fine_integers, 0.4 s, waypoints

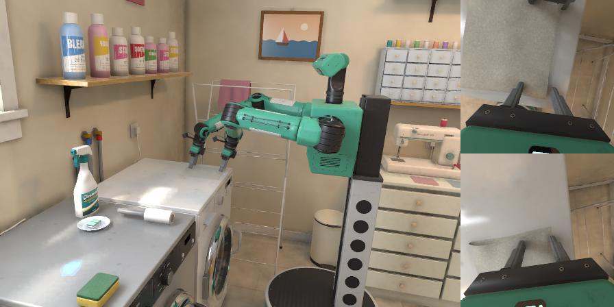R 764 -151 17, 25 1 -97, 2 -100 0, 53. L 590 -158 16, 28 1 -96, -1 -100 -2, 58. Camera 148 1584 603, 22 -94 -27, -97 -24 4
76386,-15061,1666,-31129,-346,-3975,5278,58971,-15825,1609,-30962,137,-4397,5765

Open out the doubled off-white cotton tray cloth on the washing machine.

76427,-14814,1334,-31241,-233,-3850,3953,58998,-15300,1299,-31033,117,-4407,4041
